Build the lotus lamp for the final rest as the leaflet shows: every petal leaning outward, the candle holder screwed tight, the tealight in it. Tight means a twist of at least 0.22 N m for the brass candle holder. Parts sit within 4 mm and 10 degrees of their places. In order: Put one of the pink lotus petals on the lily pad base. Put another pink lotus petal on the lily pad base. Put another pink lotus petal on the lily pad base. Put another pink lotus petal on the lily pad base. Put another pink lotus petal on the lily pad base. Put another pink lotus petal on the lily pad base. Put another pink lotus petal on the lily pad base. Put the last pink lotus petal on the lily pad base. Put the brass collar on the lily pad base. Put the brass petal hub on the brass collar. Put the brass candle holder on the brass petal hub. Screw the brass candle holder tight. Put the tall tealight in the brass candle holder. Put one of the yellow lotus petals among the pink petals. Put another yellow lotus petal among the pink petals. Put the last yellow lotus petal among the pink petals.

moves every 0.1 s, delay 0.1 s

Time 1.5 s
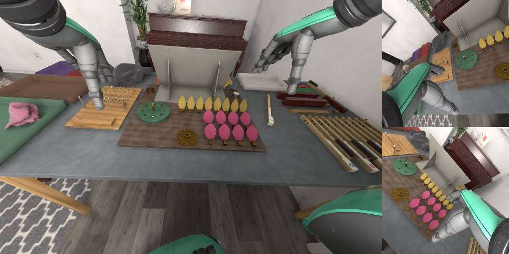C545 R554535328500600500472500596096t515488623i521606624m504606625r487607622l472604602e624518256 L456542316500600500529500404096t515512623i521394624m504394625r487393622l472396602e398541261

hold
R500498499 L500498499
R500494499e501496500 L500493499e501495499
R501488499e501491500 L500488499e502490497
R501483498501500500500e501484499 L501483499501500500500e503485495
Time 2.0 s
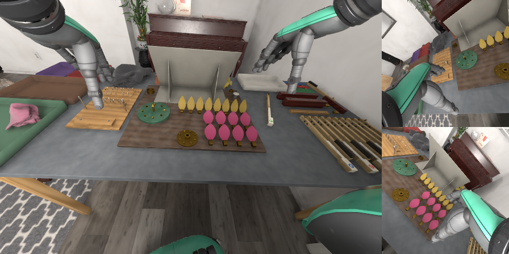C544 R554535329500600500472500596096t515488623i521606624m504606625r487607622l472604602e624519257 L455542317500600500529500404096t515512623i521394624m504394625r487393622l472396602e399541262

R500480498e501477497 L501480498e504483495
R500476499e500471495 L500476499e506481496
R500475500e499469495 L500475499e506481497
R499477500e499471495 L500478500e505481496
